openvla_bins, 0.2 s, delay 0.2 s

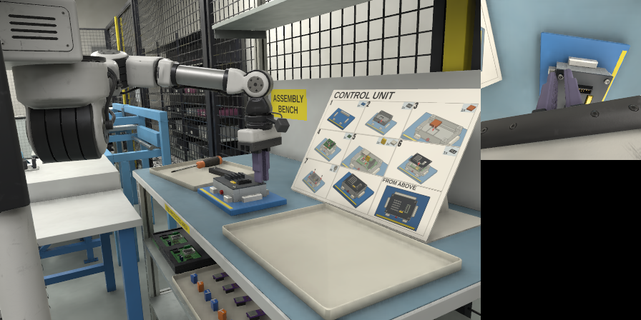R 52 41 922, 5 98 20, -68 18 -71, 12. Base. Camera 1145, -5 -98 -20

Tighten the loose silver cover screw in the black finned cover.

128 128 128 128 124 127 0 128 128 128
